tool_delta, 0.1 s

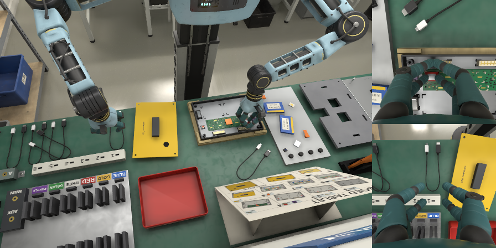R -236 690 397, -5 97 24, 98 0 21, 31, tips 19 -24 131, 19 24 131, -19 24 131, -19 -24 131. L 291 784 482, 5 97 -25, -98 0 -20, 0, tips 19 4 129, 19 -6 129, -19 -19 131, -19 9 131. Base. Camera 1631, 4 86 51, 100 -5 0

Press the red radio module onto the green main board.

R500500500t500500500i500500500m500500500r500500500 L500500500500500500531t500521502i500482502m500493500r500517500
